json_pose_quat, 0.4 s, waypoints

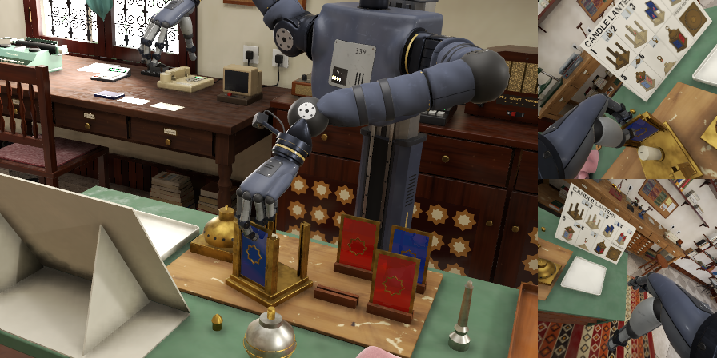R 474 -243 1155, 0 0 -100, 100 0 0, 96, tips 15 -12 123, 21 106 124, 4 106 125, -13 107 122, -28 104 102. L 650 210 940, 2 1 -100, -100 1 -2, 3, tips 15 -39 125, 23 -57 126, 5 -57 126, -10 -43 56, -22 -42 51. Base. Camera 1367 899 1433, -68 -63 -37, -69 72 4
{"right": {"position": [0.474, -0.243, 1.155], "rotation": [0.001, 0.707, 0.707, 0.001], "gripper": 0.096, "thumb": [0.015, -0.012, 0.123], "index": [0.021, 0.106, 0.124], "middle": [0.004, 0.106, 0.125], "ring": [-0.013, 0.107, 0.122], "little": [-0.028, 0.104, 0.102]}, "left": {"position": [0.650, 0.210, 0.940], "rotation": [0.010, -0.703, 0.712, -0.005], "gripper": 0.003, "thumb": [0.015, -0.039, 0.125], "index": [0.023, -0.057, 0.126], "middle": [0.005, -0.057, 0.126], "ring": [-0.010, -0.043, 0.056], "little": [-0.022, -0.042, 0.051]}, "base": [0.000, 0.000, 0.000]}

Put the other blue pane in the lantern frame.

{"right": {"position": [0.473, -0.243, 1.154]}, "left": {"position": [0.639, 0.219, 0.984], "rotation": [0.010, -0.702, 0.712, -0.007], "gripper": 0.015, "thumb": [0.015, -0.029, 0.125], "index": [0.023, -0.063, 0.126], "middle": [0.005, -0.063, 0.126], "ring": [-0.010, -0.040, 0.062], "little": [-0.021, -0.040, 0.056]}, "base": [0.000, 0.000, 0.001]}
